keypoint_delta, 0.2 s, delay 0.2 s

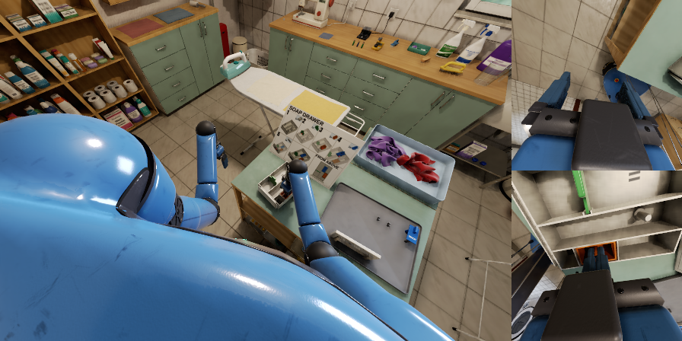R 162 796 356, 0 100 1, 75 0 66, 5. L -198 723 491, 0 100 0, 89 0 -45, 94. Base. Camera 861, 0 86 52, 100 0 0

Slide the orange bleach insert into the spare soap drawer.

R500503500483501485517501515 L500500500 B500500500
